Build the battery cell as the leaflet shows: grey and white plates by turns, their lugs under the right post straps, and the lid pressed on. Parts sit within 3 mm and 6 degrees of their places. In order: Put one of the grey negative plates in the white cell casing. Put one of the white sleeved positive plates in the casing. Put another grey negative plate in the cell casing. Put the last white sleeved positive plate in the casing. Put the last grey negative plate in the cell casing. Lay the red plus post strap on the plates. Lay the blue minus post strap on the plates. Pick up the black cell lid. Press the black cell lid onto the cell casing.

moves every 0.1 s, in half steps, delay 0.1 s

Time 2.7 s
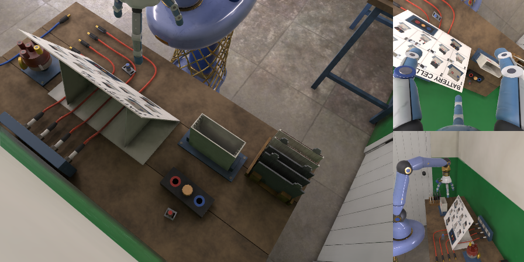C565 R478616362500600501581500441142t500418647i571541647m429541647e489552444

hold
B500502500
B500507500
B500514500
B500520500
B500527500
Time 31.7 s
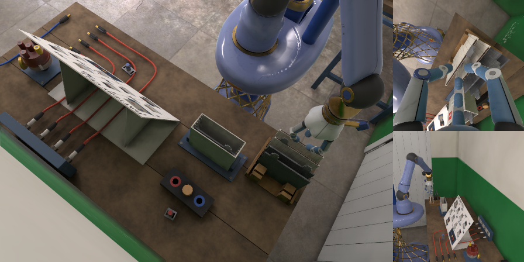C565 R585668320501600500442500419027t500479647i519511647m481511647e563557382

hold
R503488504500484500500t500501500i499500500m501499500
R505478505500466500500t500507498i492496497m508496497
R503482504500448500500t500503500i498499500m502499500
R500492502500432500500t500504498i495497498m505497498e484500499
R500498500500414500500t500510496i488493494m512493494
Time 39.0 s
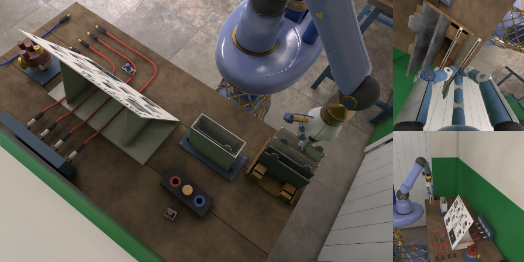C565 R588671322499600501559500581000t500488646i505503646m495503645e544564374

R500456502
R500448502
R500440500
R500432500
R502430500
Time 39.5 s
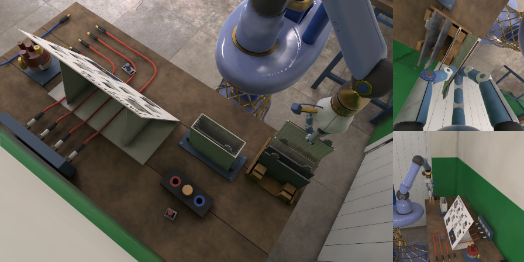C565 R588658322499600500558500581000t500488646i505503646m495503645e545559381

R500430498
R499430496
R498434498
R500444502
R500468502
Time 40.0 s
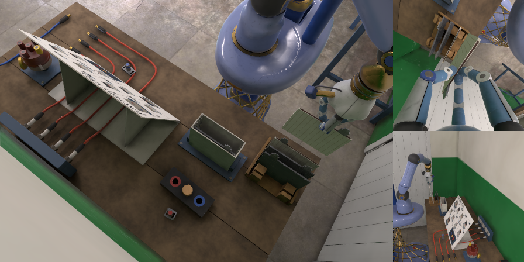C565 R588640321499600500558500581000t500488646i505503646m495503645e547556389

R500490500
hold
hold
hold
hold
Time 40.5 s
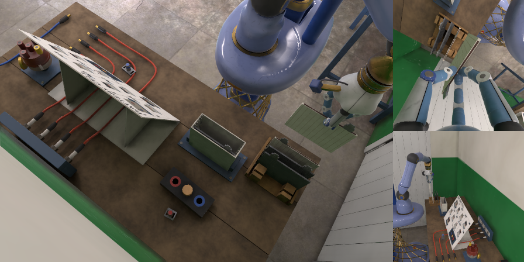C565 R588636321499600501558500581000t500488646i505503646m495503645e548555390

hold
R500500500
hold
hold
hold
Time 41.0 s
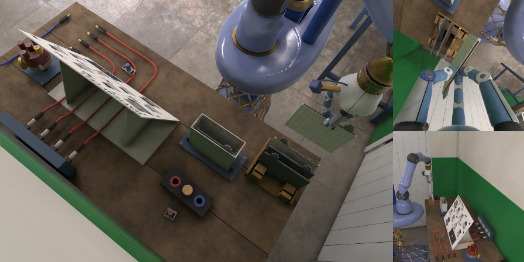C565 R588636321499600501558500581000t500488646i505503646m495503645e548555390

R488496502500514500500
R478496502500530500500
R474496503500536500500
R474496501500536500500
R474496501500536500500
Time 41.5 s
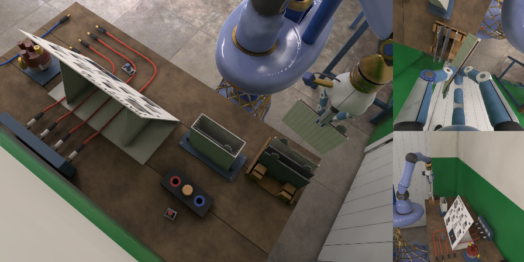C565 R584636322500600501574500567000t500488646i505503646m495503645e549554392

R473496499500538502500
R473496499500538502500
R473494499500536500500
R474494503500536500500
R474494503500536500500
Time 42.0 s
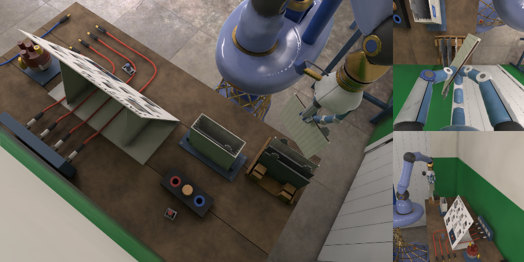C565 R577635321500600501592500539000t500488646i505503646m495503645e551553396

R476494501500536500500
R475494499500536500500
R476496501500536502500
R476496501500536502500
R476494501500536500500
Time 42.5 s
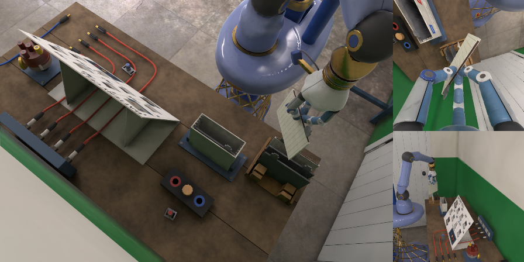C565 R570635321500600501600500506000t500488646i505503646m495503645e552552398

R476494501500536500500
R476494501500536500500
R473494499500536500500
R473494499500538500500
R474496501500538502500
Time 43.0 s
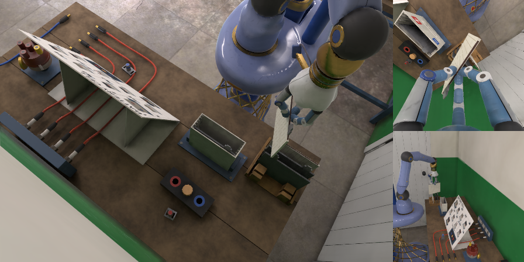C565 R563634321501600501596500472000t500488646i505503646m495503645e553552400

R474496501500536502500
R474494501500536500500
R474496501500536500500
R472498501500536500500
R472500501500536500500
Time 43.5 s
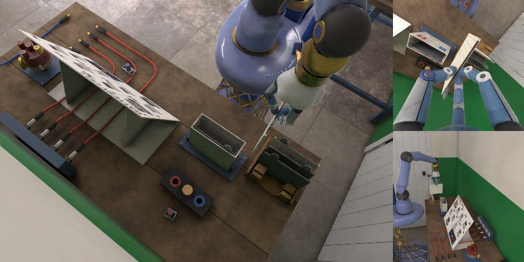C565 R556633321501600501581500441000t500488646i505503646m495503645e553551401

R474502501500536500500
R474502501500536502500
R473502499500536502500
R473502499500536500500
R475502499500538500500
